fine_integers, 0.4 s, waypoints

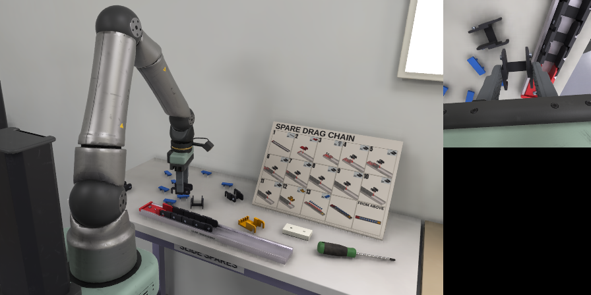R 443 61 93, 0 1 -100, -95 -31 0, 42. Base. Camera -469 -567 603, 83 45 -32, 48 -88 2
44333,6070,9324,-25372,18453,55,4219,0,0,0

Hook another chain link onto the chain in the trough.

38977,-7545,8102,-22017,22463,43,3218,-1,19,4
